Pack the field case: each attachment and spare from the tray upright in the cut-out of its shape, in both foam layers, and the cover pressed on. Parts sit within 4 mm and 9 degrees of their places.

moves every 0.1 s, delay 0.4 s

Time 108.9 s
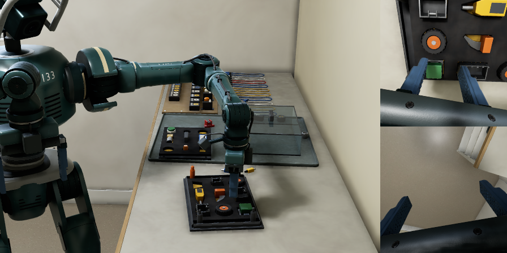C522 R423633491500600500589500546110e349588491 L531679572499600500512500599050e512615644

B489507500
B483510500
B476514500
B471517501
B465520501
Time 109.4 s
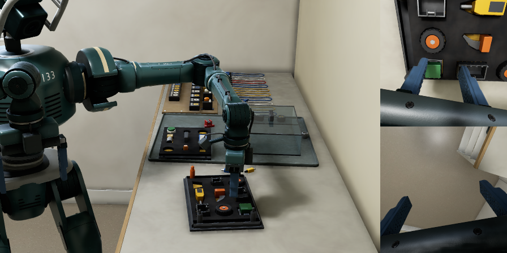C522 R423633492500600500589500546110e349588492 L531679573500600500512500599050e512615645

B461523500
B456526500
B451528500
B447530500
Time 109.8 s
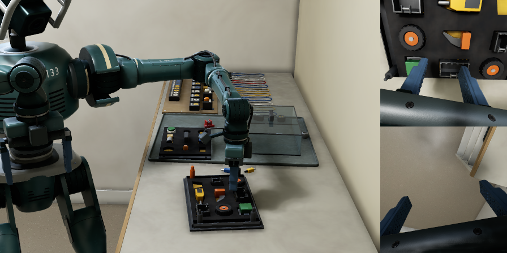C522 R424633503500600500589500546110e349588503 L532679584500600500512500599050e513615656

B445532500
B442534501
B440535501
B437536500
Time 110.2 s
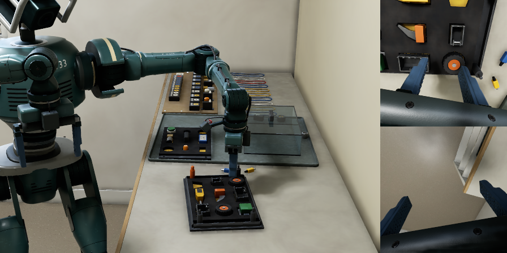C522 R425633524500600500589500547110e350588524 L533679605499600500512500599050e513615677

B437537500
B436537500
B436538501
B437537501
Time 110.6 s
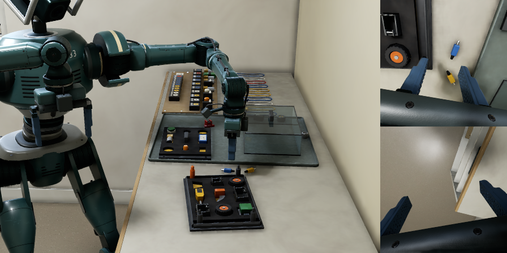C522 R426633553500600500588500547110e351588552 L534679634500600500512500599050e514615706

B438536501
B439535500
B442533500
B444532500
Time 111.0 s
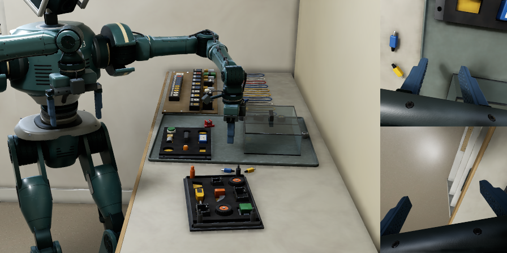C522 R427633581500600500588500547110e353588584 L535679661499600500512500599050e515615738

B448530500
B452528500
B456526500
B460523501
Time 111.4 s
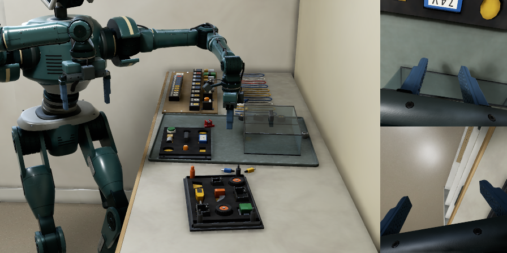C522 R428633615500600500588500547110e354588614 L536679696500600500512500599050e516615768

B466520501
B471517500
B476514500
B482510500
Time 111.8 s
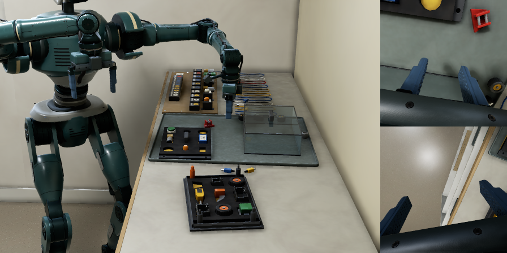C522 R429633639500600500588500547110e355588638 L537679720500600500512500599050e517615792

B488507500
hold
hold
hold
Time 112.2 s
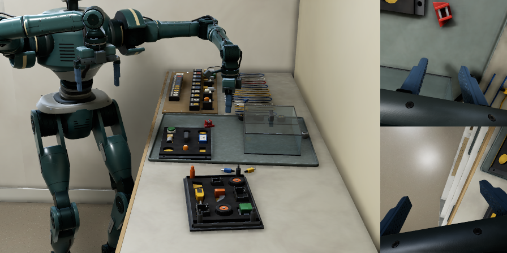C522 R430633654500600500588500547110e355588653 L537679735500600500512500599050e518615807

hold
hold
hold
hold
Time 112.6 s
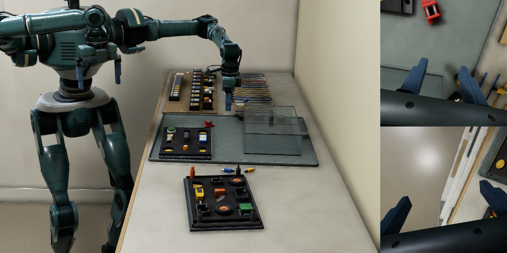C522 R430633658500600500588500547110e355588657 L538679739500600500512500599050e518615811

L506489504500500500495
L513479510500499500500
L524480519500497500500
L531489525500496500500
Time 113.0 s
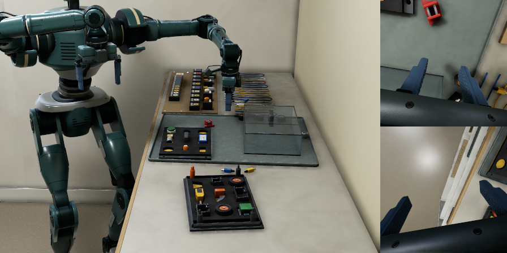C522 R430633657500600500588500547110e355588657 L538679739500600500512500599050e518615811

L530500524501496500500
L524505519
L513505510500499499500
L505502504
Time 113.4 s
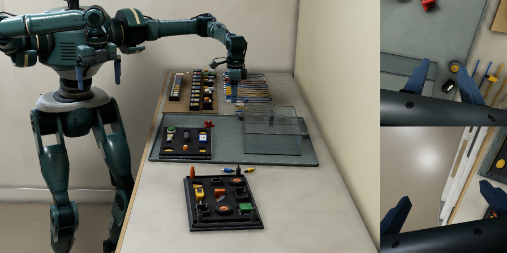C522 R430633657500600500588500547110e355588657 L545672744500600500509500600045e517614813

hold
hold
hold
hold
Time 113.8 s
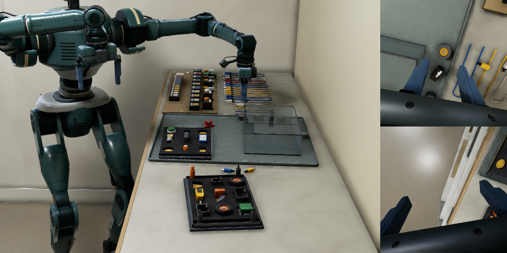C522 R430633658500600500588500547110e355588657 L553674751500600500506500600045e516614816

L500515499
L499530499500499501500
L499537500
L500534500500500500500
L500525500
L500516500
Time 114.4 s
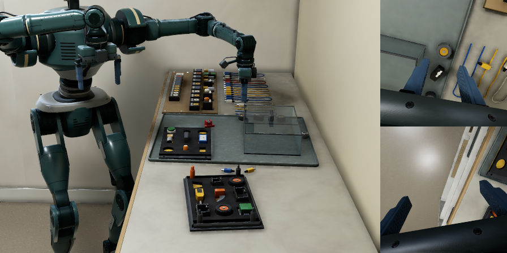C522 R430633658500600500588500547110e355588657 L553674751500600500506500600045e516614816

L500509500
L500505500
hold
hold
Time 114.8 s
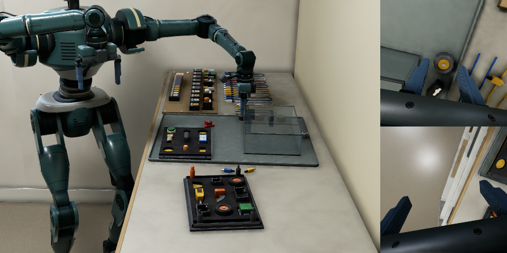C522 R430633658500600500588500547110e355588657 L553690751499600500505500600045e517615814

L500500500
hold
L500500500500500500460
L500500500500500500460
